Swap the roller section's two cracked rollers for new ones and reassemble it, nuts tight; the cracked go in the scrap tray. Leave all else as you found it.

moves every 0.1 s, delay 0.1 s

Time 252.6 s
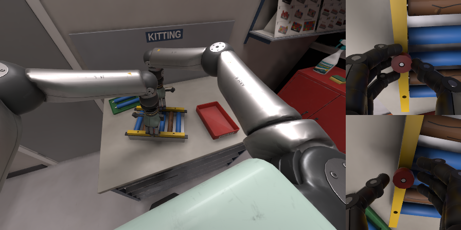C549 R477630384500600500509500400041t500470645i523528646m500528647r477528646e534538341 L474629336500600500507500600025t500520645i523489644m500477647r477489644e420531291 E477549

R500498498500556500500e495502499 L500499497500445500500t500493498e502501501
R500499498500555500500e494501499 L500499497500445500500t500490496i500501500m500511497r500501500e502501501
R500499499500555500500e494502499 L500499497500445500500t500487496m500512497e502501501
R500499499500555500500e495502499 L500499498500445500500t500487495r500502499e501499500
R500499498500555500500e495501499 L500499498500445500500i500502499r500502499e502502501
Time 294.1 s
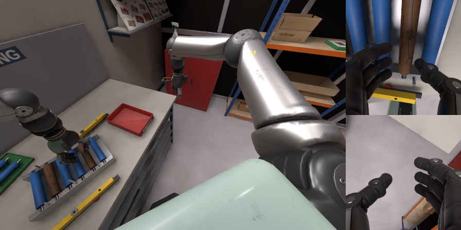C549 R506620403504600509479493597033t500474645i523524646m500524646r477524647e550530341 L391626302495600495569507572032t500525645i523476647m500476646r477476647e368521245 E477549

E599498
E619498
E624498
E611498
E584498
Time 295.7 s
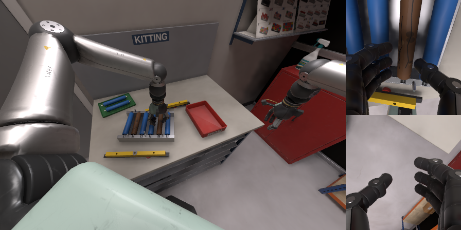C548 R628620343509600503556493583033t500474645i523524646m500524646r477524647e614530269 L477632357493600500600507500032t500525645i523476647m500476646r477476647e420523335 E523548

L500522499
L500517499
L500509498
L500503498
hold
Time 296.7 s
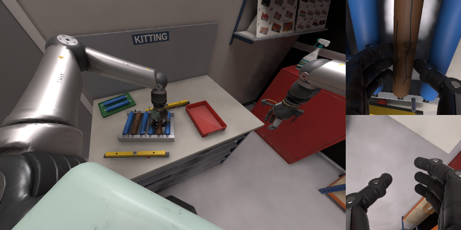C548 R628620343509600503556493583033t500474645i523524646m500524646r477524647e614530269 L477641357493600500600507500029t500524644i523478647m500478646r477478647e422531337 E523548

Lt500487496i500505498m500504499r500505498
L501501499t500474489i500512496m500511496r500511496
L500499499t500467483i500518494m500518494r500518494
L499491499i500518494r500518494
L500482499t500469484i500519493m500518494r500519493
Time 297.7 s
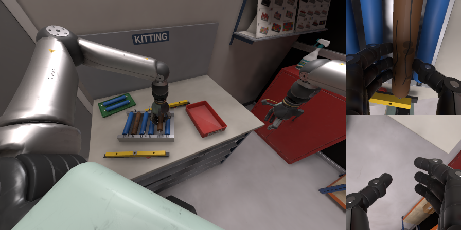C548 R628620343509600503556492583033t500474645i523524646m500524646r477524647e615530269 L481629358493600500600507501025t500521644i523478646m500478646r477479646e421526336 E523548

L545490507500493500500
L553495508500492500500
L557496508501492500500
L557497509501492500500e561503500
L555497509501492500500
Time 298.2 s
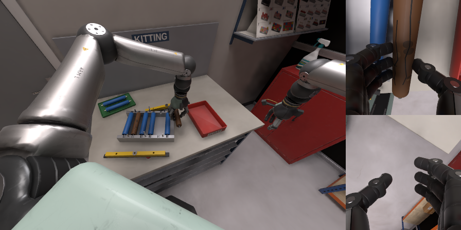C549 R628620343509600503556493583033t500474645i523524646m500524646r477524647e614530269 L507625362493600499599507515025t500521644i523478646m500479646r477479646e444525339 E523548

L556497509501492500500
L554498509500492499500
L553498509500492499500
L549499509501493500500
L540505507501494500500
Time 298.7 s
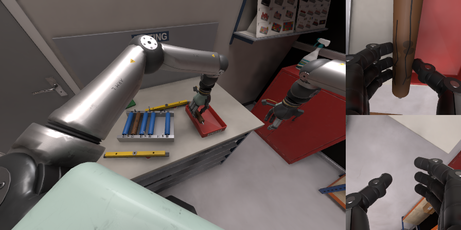C549 R628620343509600503556493583033t500474645i523524646m500524646r477524647e614530269 L538625368493600497595508530025t500521644i523478646m500479646r477479646e477530333 E523548

L528512504501496499500
L513519503
L502523501
L496515500
hold
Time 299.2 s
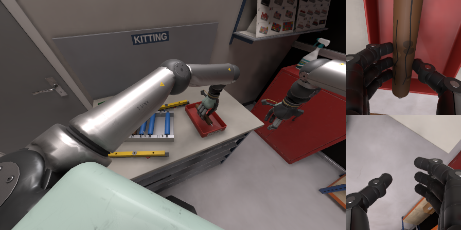C548 R628620343509600503556493583033t500474645i523524646m500524646r477524647e614530269 L548634370493600497594507534025t500521644i523478646m500479646r477479646e497542325 E523548

L498498498501499500500
hold
hold
hold
hold
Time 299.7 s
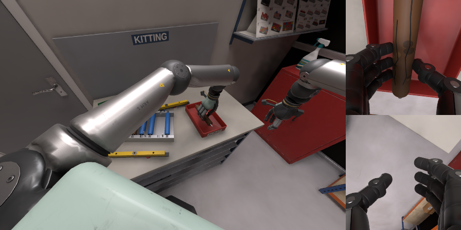C548 R628620343509600503556493583033t500474645i523524646m500524646r477524647e614530269 L548634370493600498593507535025t500521644i523478646m500479646r477479646e497543325 E523548

L496499498
L494499498
hold
hold
hold
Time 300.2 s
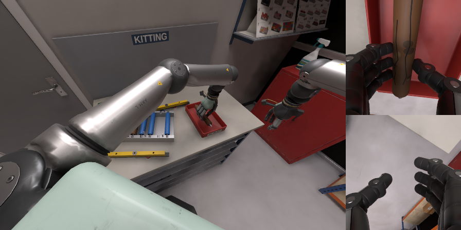C548 R628620343509600503556493583033t500474645i523524646m500524646r477524647e614530269 L548634370493600498593507535025t500521644i523478646m500479646r477479646e495542326 E523548

L496508500500501500500
L495517501499501499500
L496522501
L497522501
L498518498
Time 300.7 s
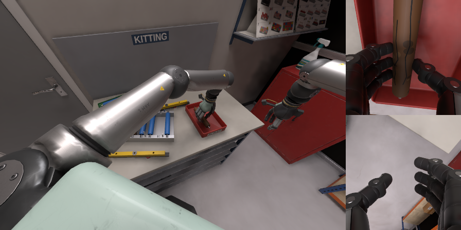C548 R628620343509600503556493583033t500474645i523524646m500524646r477524647e614530269 L547642371494600496594507534025t500521644i523478646m500479646r477479646e496547325 E523548

L498512498
L498506498
L497501498501500500500
hold
hold
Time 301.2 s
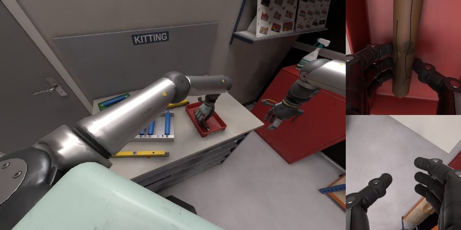C548 R628620343509600503556492583033t500474645i523524646m500524646r477524647e614530269 L547647372494600498594507534025t500521644i523479646m500479646r477479646e497551325 E523548

L497500498t500476490i500514496m500514496r500514496
L497499497t500492498i500505499m500505499r500505499
L497498498t500501500i500499500m500499500r500499500
L497498498
L497497498i500499500m500499500r500499500
L497497498t500500499i500499500m500499500r500499500
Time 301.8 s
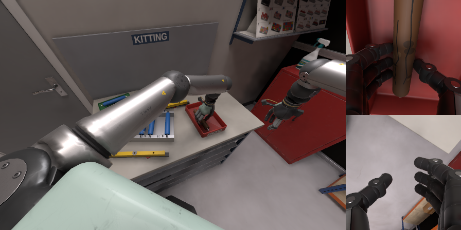C548 R628620343509600503556493583033t500474645i523524646m500524646r477524647e614530269 L547647371494600497594507534029t500523644i523477646m500477646r477477646e497550325 E523548

L497497498t500502500i500497500m500497500r500497500
L497496498t500503500
L497490498t500503500
L497483498t500503500
L497477498t500503501i500499500m500499500r500499500
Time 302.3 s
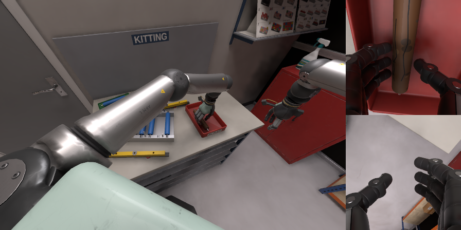C548 R628620343509600503556493583033t500474645i523524646m500524646r477524647e614530269 L547645371494600497594507534033t500525644i523475646m500475646r477475646e496549326 E523548

L497473498
L495472498t500502501
L492472499
L484474500499497500500
L475478503500493499500
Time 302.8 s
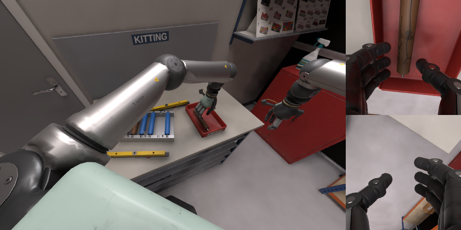C548 R628620343509600503556493583033t500474645i523524646m500524646r477524647e614530269 L546630371494600498594507534037t500528645i523474646m500474646r477474646e492539327 E523548

L459486508500487499500e458482519
L446494510500483499500e449485520
L441497511500481499500
L442497511501481499500
L441497511501481499500
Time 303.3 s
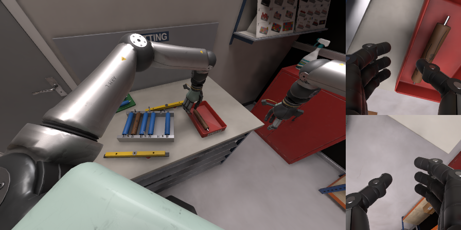C548 R628621343509600503556493583033t500474645i523524646m500524646r477524647e614530269 L524624376496600497582505556037t500528645i523474646m500474646r477474646e467530337 E523548

L441498510501481499500
L440499511501481499500
L440499512501482499500
L441499513501482499500
L442499513501481500500
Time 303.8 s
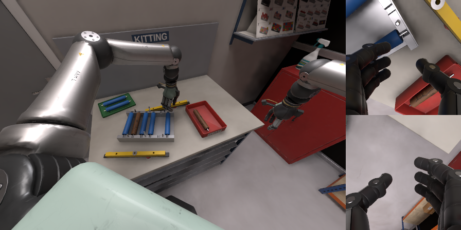C548 R628621343509600503556493583033t500474645i523524646m500524646r477524647e614530269 L491623383500600499557501582037t500528645i523474646m500474646r477474646e435530340 E523548

L443498512501481500500
L442498512501481500500e466503491
L443498511501482500500e469500489
L442498511502482500500
L442498511502481500500
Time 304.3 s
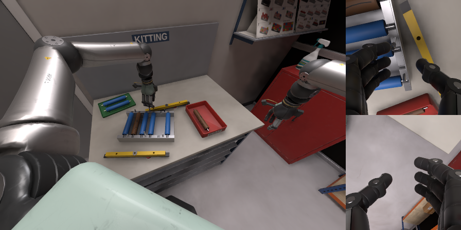C548 R628621343509600503556493583033t500474645i523524646m500524646r477524647e615530269 L459623390501600501524499597037t500528645i523474646m500474646r477474646e413531334 E523548

L441497511502481500500
L442497510502481501500
L444498509501481501500
L444498510502481501500
L444498510502482501500
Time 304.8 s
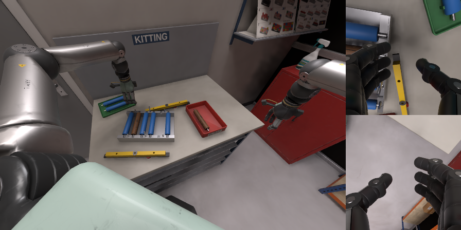C548 R628620343509600503556492583033t500474645i523524646m500524646r477524647e615530269 L427622397500600504488496599037t500528645i523474646m500474646r477474646e399534328 E523548

L443498510502482501500e496502498
L443498510502482501500
L445498511502482501500
L451501511501483501500
L466511508501488501500
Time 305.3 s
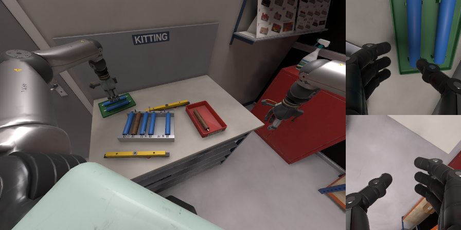C548 R628621343509600503556492583033t500474645i523524646m500524646r477524647e615530269 L396622403498600506455493589037t500528645i523474646m500474646r477474646e396537326 E523548

L481523504501493502500
L493529500
L499527498
L501516498
L501504498
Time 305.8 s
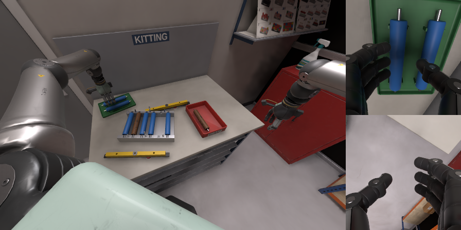C549 R629621343509600503556493583033t500474645i523524646m500524646r477524647e615530269 L385635406495600506444492582037t500528645i523474646m500474646r477474646e400544329 E523548

hold
L501498498
L502500498
L506510498
L509519497500500499500
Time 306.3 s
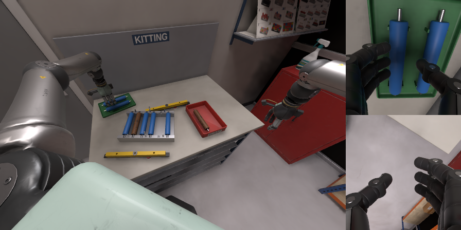C548 R629621343509600503556492583033t500474645i523524646m500524646r477524647e615530269 L385636406495600507444492582037t500528645i523474646m500474646r477474646e400545330 E523548

L507523497
L503521498
L501512498
hold
hold
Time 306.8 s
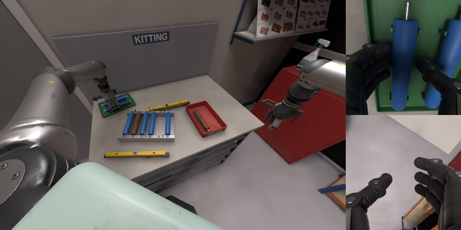C549 R628621343509600503556493583033t500474645i523524646m500524646r477524647e615530269 L388647406496600506444493583037t500528645i523474646m500474646r477474646e401551330 E523548

hold
hold
L502499498
L504498498
hold
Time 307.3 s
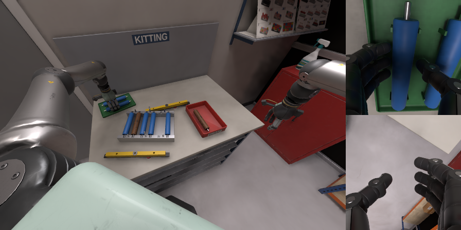C548 R629621343509600503556493583033t500474645i523524646m500524646r477524647e615530269 L388647406496600506444493583037t500528645i523474646m500474646r477474646e401551330 E523548

L502498498
hold
hold
L500500498t500496500i500503500m500503500r500503500
L500501497t500495500i500505500m500506500r500505500
L500500497t500495500m500504500
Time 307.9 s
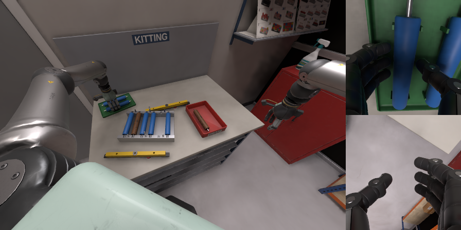C548 R628621343509600503556493583033t500474645i523524646m500524646r477524647e615530269 L389647406496600506444493582037t500528645i523474646m500474646r477474646e401550330 E523548

Lt500495500i500505500m500504500r500505500
Lt500501500i500505500m500504500r500505500
Lt500501500i500501500r500499500
Lt500492497i500503499m500502499r500503499
L500497498t500477491i500508497m500508497r500509497
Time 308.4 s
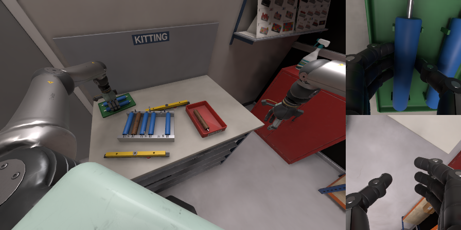C548 R628621343509600503556493583033t500474645i523524646m500524646r477524647e615530269 L388647405496600506444493583029t500526645i523479647m500479647r477479647e400551330 E523548

L500490498t500466483i500515494m500514494r500517494
L501481498t500466482i500518493m500517493r500519493
L502475498t500467483m500518493
L502474497t500468484
L504475496r500519493
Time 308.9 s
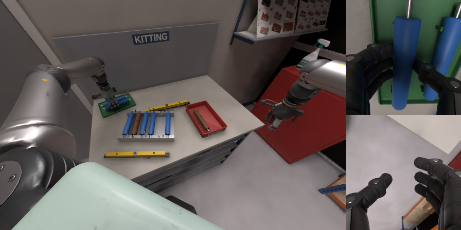C549 R629621343509600503556493583033t500474645i523524646m500524646r477524647e615530269 L389641405496600506444492583025t500521644i523479646m500479646r477479646e399547329 E523548

L508476495
L515478492500497500500
L522480487499492499500
L533484479499488499500
L543488473498485499500e491493492
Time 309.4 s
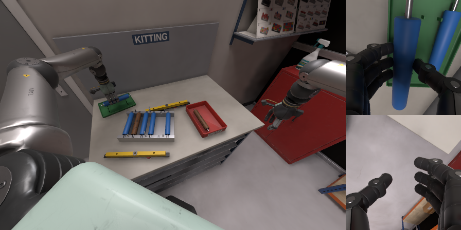C549 R629621343509600503556493583033t500474645i523524646m500524646r477524647e615530269 L395629402496600506439493579025t500521644i523479646m500479646r477479646e395542326 E523548

L548490471498484498500e496489495
L550490471498484498500e499492498
L550491471498485498500e502491500
L550492471498485497500e505491502
L551491471498484497500e508489504
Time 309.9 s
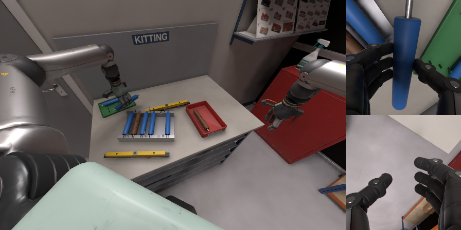C548 R629621343509600503556493583033t500474645i523524646m500524646r477524647e615530269 L420624388497600502419496559025t500521644i523479646m500479646r477479646e390537322 E523548

L552490470498484497500e511488506
L552491469498484497500
L549493470499484497500
L550492471499484497500e516487508
L550491470499484497500e521485510
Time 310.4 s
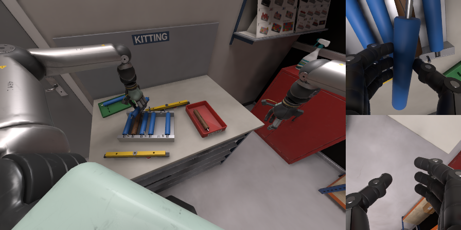C548 R628621343509600503556493583033t500474645i523524646m500524646r477524647e614530269 L445621374501600500406501535025t500521644i523479646m500479646r477479646e394533324 E523548

L550490471499484497500e521490511
L548493473499485497500e522495512
L539503478499488497500e521501512
L527515484500491498500e517507511
L514527491500495499500e510511509
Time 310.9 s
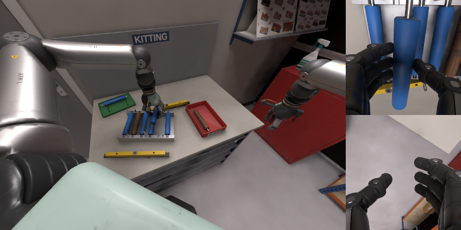C548 R628621343509600503556493583033t500474645i523524646m500524646r477524647e614530269 L472617359505600500400505507024t500521644i523479646m500479646r477479646e404528329 E523548

L504535496500498499500e508516508
L500533498
L499526498
L499513498
hold
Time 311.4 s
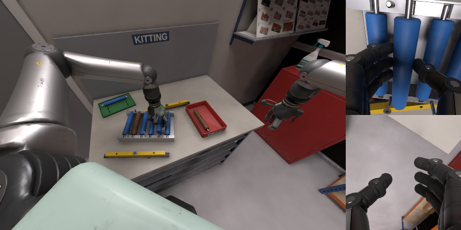C549 R628621343509600503556493583033t500474645i523524646m500524646r477524647e615530269 L477635356507600500400507500024t500521644i523479646m500479646r477479646e408535333 E523548

hold
L500498499
hold
L500499500
Lt500469485i500519493r500520492
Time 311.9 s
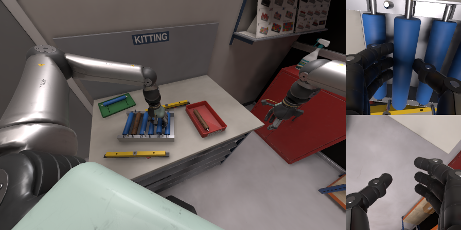C548 R628621343509600503556493583033t500474645i523524646m500524646r477524647e614530269 L477636356507600500400507500024t500521644i523479646m500479646r477479646e408536333 E523548

hold
hold
L499505499502500500500
L498511500503500500500
L498512499
L499510499
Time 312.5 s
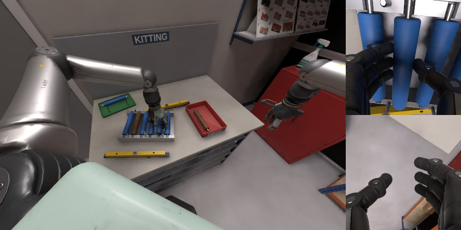C548 R628621343509600503556493583033t500474645i523524646m500524646r477524647e614530269 L477639356507600502400507500024t500521644i523480646m500479646r477479646e408537333 E523548

L500505499
L500501499
hold
hold
Lt500476490i500514495m500514496r500515495
L499500499t500492498i500505499m500505499r500505499
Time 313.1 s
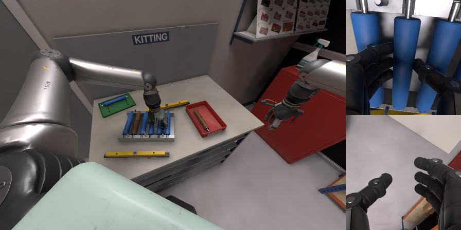C548 R628621343509600503556493583033t500474645i523524646m500524646r477524647e614531270 L477641356507600502400507500024t500521644i523480646m500479646r477479646e408539334 E523548

L499499499t500501500i500499500m500499500r500499500
L499499499
L499498499i500499500m500499500r500499500
L499497499t500500499
hold
